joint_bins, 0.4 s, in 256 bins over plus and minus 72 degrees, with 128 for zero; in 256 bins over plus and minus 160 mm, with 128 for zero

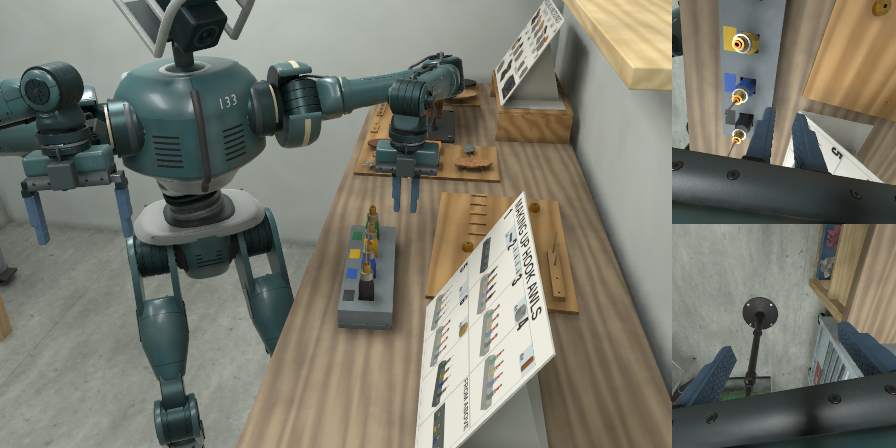R joints 115 50 -86 107 -75 103 -106, 428 -217 1115, 14 0 -99, 26 97 4, 110. L joints 125 79 -111 123 103 -98 14, 346 337 1012, 0 0 -100, 50 87 0, 20. Torso joints 358. Base. Camera 1310 -141 1565, -83 29 -48, 34 94 -2

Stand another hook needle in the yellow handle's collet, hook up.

128 128 128 128 128 128 128 255 119 140 129 100 114 128 89 46 128 128 128 128
